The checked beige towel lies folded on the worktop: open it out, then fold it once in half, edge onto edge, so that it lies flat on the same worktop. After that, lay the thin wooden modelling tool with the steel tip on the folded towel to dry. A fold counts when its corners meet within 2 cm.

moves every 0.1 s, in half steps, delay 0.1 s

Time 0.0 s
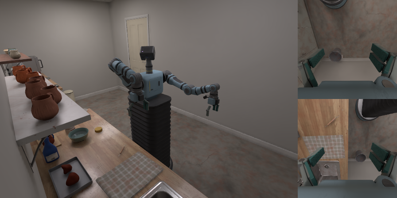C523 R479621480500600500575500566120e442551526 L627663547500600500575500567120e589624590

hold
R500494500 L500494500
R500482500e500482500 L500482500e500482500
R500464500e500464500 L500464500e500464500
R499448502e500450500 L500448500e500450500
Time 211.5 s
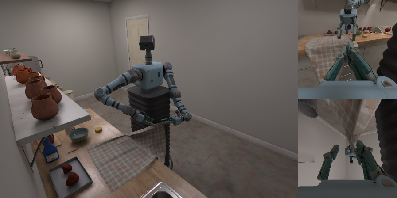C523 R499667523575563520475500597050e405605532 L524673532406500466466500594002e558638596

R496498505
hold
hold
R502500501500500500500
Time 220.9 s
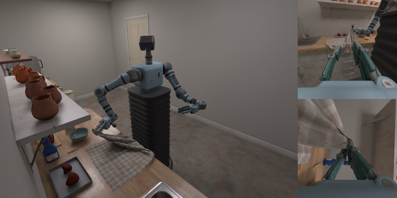C523 R400661488468495405514401501002e395612564 L564656545410500455455500590036e574642613

R435554493517508486500
R447548492517508486500
R459538493516506489500
R475524493512504492500
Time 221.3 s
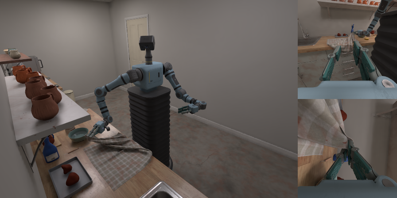C523 R387671487464507407505401491002e395613563 L563656545410500455455500590036e574642613

R489512495
R498504499
hold
hold
hold
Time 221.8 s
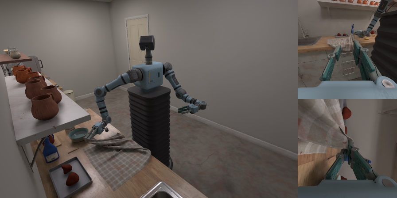C523 R385673486463511408503401487002e395612562 L564656545410500455455500590036e574642613

hold
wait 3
R494510493504502495500
R487520485509504489500
R478532480514506484500
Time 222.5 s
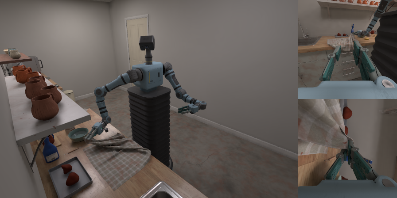C523 R384674485463513408501401485002e395612562 L564656545410500455455500590036e574642613

R477538477515508480500
R478538480516510483500
R483532484518510488500
R486526487516510494500
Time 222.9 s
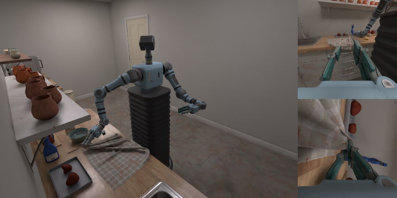C523 R380682481460526412488404476002e396613558 L563656545410500455455500590036e574642613

R490520489513508495513
R492506492508506497500
R496494494
R499492497
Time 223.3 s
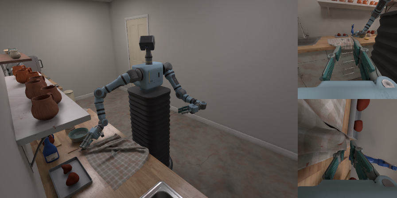C523 R378685479457534416484406470015e397612555 L564656545410500455455500590036e574642613

R501496503
R504498526500502500500
R509498550497504501500
R513498565494506504500
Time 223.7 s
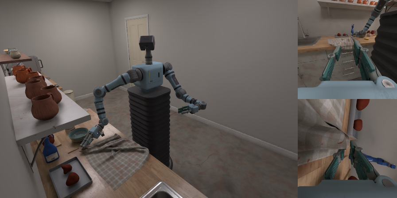C523 R378684481456534417484406470015e396610554 L563656545410500455455500590036e574642613

R511494564489508506500
R494474543483508510500
R476452515475506513500
R474438499469502515500
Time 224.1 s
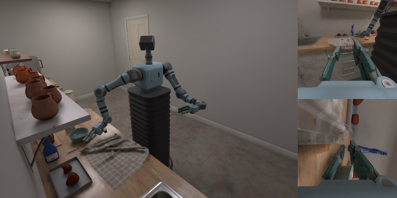C523 R378680492450524417487403479015e395612562 L564656546410500456456500590036e574642613

R487436494469498515500
R517442490472490514500
R546452490475482511500
R568464489482476507500
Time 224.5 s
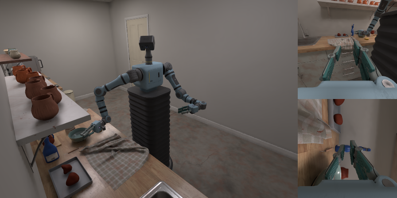C523 R378669491452504412497400498015e395611563 L563656545410500455455500590036e574642613

R580476492488474503500
R586486494493474501500
R586490499496474500500
R586492508497472501500
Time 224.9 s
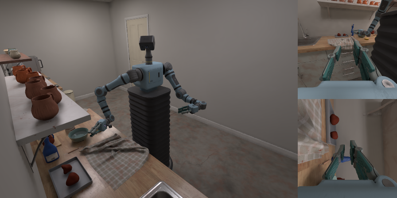C523 R394664489468497405498400504015e395613565 L564656545410500455455500590036e574642613

R583494515497474503500
R583494526498474505500
R579496535498476505500
R576498547499478508500
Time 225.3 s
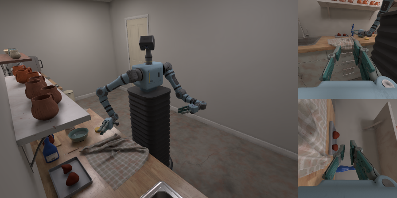C523 R411663493484495401500400505015e396615571 L563656545410500456456500590036e574642613

R574498550498480510500
R570500553499480513500
R570502553499480517503
R568504548501480522500
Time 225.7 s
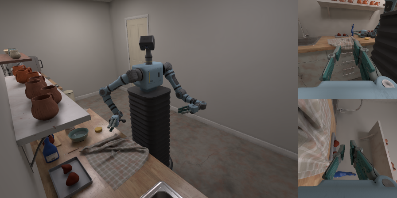C523 R426663503496494400506400506015e399619583 L563656545410500456456500590036e574642613

R568506539501480527504
R565506527502480529500
R560508518504478530503
R554510511506478531500
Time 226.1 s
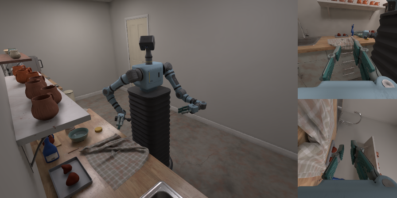C523 R439665511509496400524403506021e403622593 L564656545410500456456500590036e574642613

R552512510506480531500
R552512512506482531500
R552512516506482531504
R552510521504482530500
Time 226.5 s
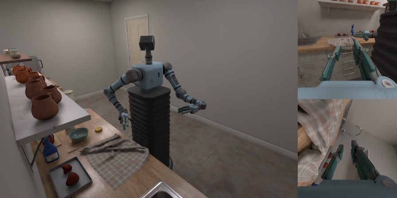C523 R449667513521503402543410507024e405622596 L563656545410500455455500590036e574642613

R553510524504480530500
R553512524504480530503
R549514522504482530505
R544518519503482532500
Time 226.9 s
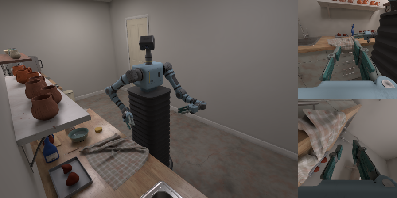C523 R460669517530511405560421510031e407623601 L564656545410500455455500590036e574642613

R540522518503482532500
R535528515503482532500
R530534511504482530505
R525542509504480530500
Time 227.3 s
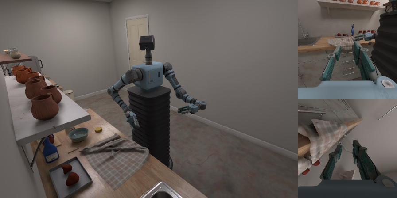C523 R467674521537520409575435516033e411625605 L564656545410500455455500590036e574642613

R519548506502482529500
R514548504502484529500
R512544503502486525500
R507534503503488519500
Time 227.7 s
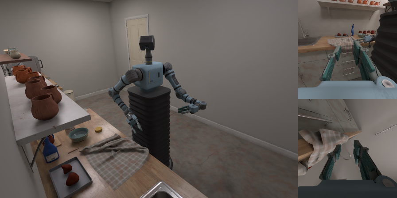C523 R471683522542529414584452524036e413628603 L564656545410500455455500590036e574642613

R505526502502490514500
R501514503
hold
hold
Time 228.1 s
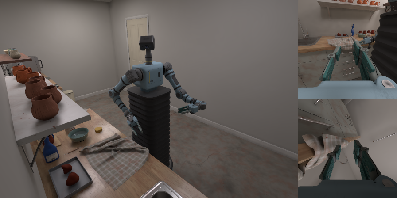C523 R472688522544534417586459529036e413630602 L564656545410500455455500590036e574642613

hold
R500502500
R500510500e500510500 L500510500e499510502
R500524500e500526500 L500526500e499526502
R500542500e500542500 L500542500e500542500
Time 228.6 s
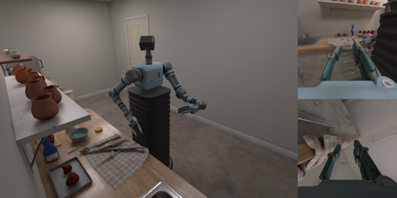C523 R472689522544534417586458529036e413630602 L564656545410500455455500590036e574643613

R500554500e502550501 L501552498e500548500
R500556500e504552500 L501556498e501548498
R500550500e502548501 L501550498e500546500
R500542500e497544501 L500542500e499548502
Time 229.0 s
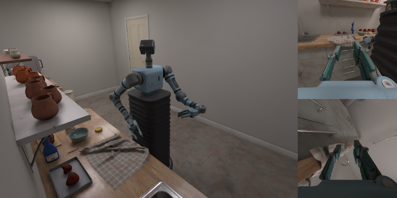C523 R472699522544534417586458529036e414640602 L563667545410500455455500590036e574651613

R499528502e493534501 L500526500e498548505
R499512502
hold
hold
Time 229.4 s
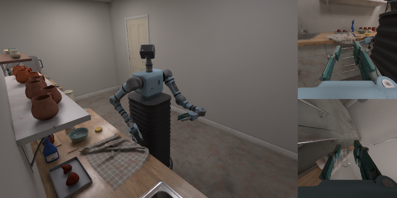C523 R472705522544534417586458529036e413647602 L564673545410500455455500590036e574660613

hold
L500502500
R499502502499502502500
R492502503493504506500
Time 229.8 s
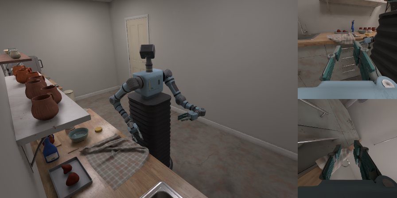C523 R472705522544534417586458529036e413647602 L564673545410500455455500590036e574660613

R484502506485508509500
R474504508476512514500
R469504510471516516500
R469504510470518517500
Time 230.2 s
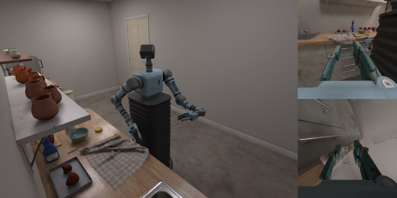C523 R469705523538528412590466528036e417648605 L563673545410500455456500590036e574660613

R467504510470518519500
R467506510470518519500
R465506509470518517500
R460506506473518516500
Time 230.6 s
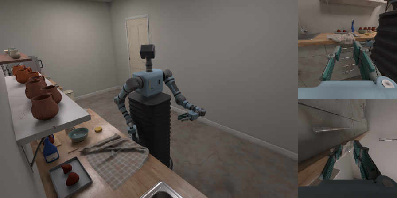C523 R462706525524512404596484522036e424652609 L564673545410500455455500590036e574660613

R458506506477518516500
R462504503483516514500
R471502502487512510500
R482502501
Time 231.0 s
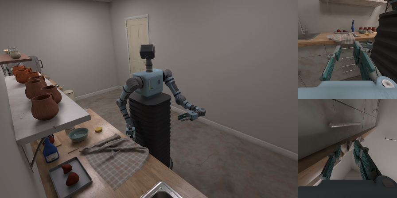C523 R454707527513498401599498513036e428656606 L564673545410500455455500590036e574660613

hold
R499500497500502500500
hold
R500500500
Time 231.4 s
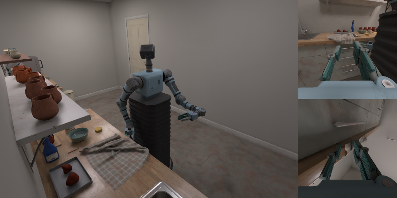C523 R452707527510495401599500510036e428657605 L563673545410500455455500590036e574660613

R501500498
R502500490
R504498482
R504498476
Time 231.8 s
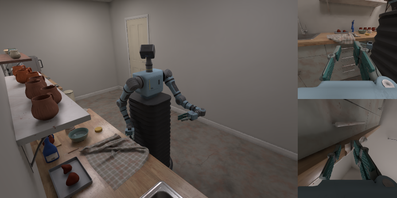C523 R453707526510495401599500510036e428657605 L564673545410500455455500590036e574660613

R503498473
R505498474
R505498474
R504498476
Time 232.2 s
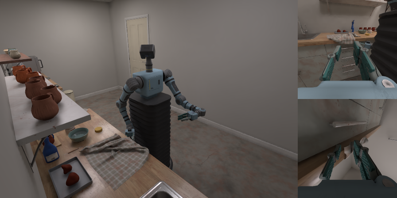C523 R453707521510495401599500510036e428659602 L564673545410500455455500590036e574660613

R504498482
R502500490502502501500
hold
R500500500
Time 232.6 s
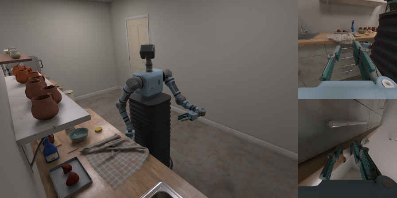C523 R454707517510495401600500510036e428659600 L563673545410500455455500590036e574660613

hold
hold
R506500501
R512500499500500500484
R512498499
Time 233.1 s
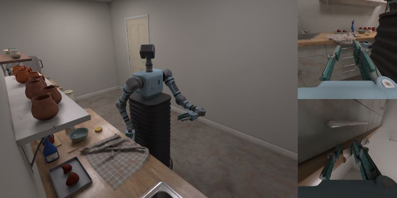C523 R454707517509496401600500509036e428659600 L563673545410500455455500590036e574660613

R509498500
hold
hold
R500500500500500500480
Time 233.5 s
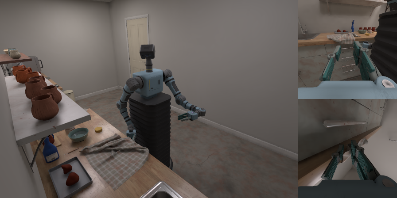C523 R456706516509496401600500509020e429660601 L564673545410500455455500590036e574660613

hold
hold
hold
hold
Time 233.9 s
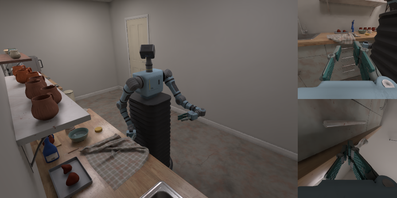C523 R456706516509496401600500509001e429660601 L563673545410500455455500590036e574660613

hold
R501496503500498496500
R503492503503496488500
R504488506506494481500
R507486510507494475500
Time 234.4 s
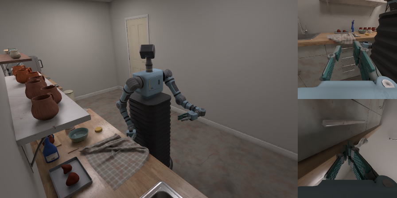C523 R457706517510496401599497510001e428659601 L564673545410500455455500590036e574660613

R509482510509496471500
R509480510510496467500
R506478507510498467500
R504478506508498466500
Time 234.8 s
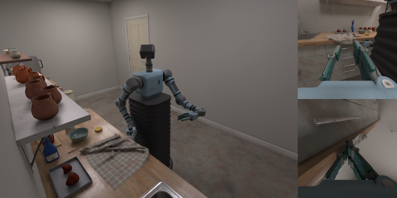C523 R458702519513501401596476512001e426656605 L563673545410500456456500590036e574660613

R501478503509500465500
R500478500511500465500
R499478497510502467500
R499476497510504467500
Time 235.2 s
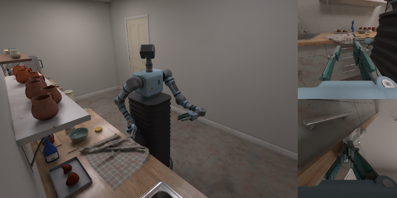C523 R459698519514505401588453510001e423652607 L564673545410500456456500590036e574660613

R498476499510504467500
R498476499510504467500
R497476497508506466500
R498476495509506465500
